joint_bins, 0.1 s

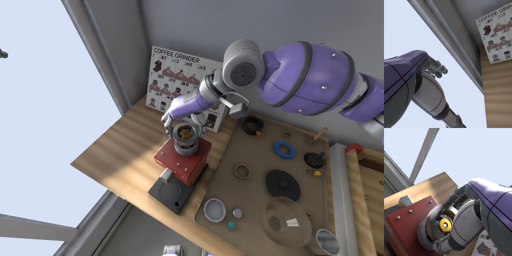R joints 81 37 -76 120 84 -63 -4, 331 24 246, 0 0 -100, 10 100 0, 68, tips 15 6 124, 23 89 126, 6 89 126, -10 42 57. L joints 81 102 -50 112 93 -70 14, 357 450 415, 9 0 -100, -100 0 -9, 96, tips 15 12 123, 21 -106 124, 4 -106 125, -13 -107 122. Torso joints 541. Base. Head 1 51. Camera 77 2 580, 63 1 -78, 2 -100 0

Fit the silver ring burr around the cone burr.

127 128 128 127 128 128 127 140 128 128 128 128 128 128 128 128 128 128 128 128 128 128 128 128 128 128 128 255 128 128 128 128 128 128 128 128 128 128 128 128 128 128 128 128 128 128
